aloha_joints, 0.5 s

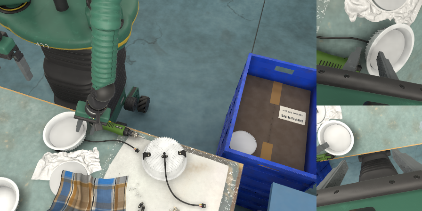R joints -27 11 6 111 -1 58 33, 381 3 1031, 0 0 -100, 0 -100 0, 110. L joints 37 41 17 125 36 21 -43, 413 228 816, 13 -38 -92, 23 -89 40, 40. Torso joints 630. Base. Camera 831 638 1756, -53 -16 -83, -29 96 0
[0.652, 0.718, 0.300, 2.180, 0.620, 0.369, -0.757, 0.36, -0.467, 0.197, 0.102, 1.935, -0.025, 1.011, 0.579, 1.00, 0.630, 0.000, 0.000, 0.000]

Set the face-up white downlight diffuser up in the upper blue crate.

[0.652, 0.752, 0.313, 2.173, 0.627, 0.336, -0.765, 0.36, -0.467, 0.197, 0.102, 1.935, -0.024, 1.011, 0.580, 1.00, 0.630, 0.000, 0.000, 0.000]
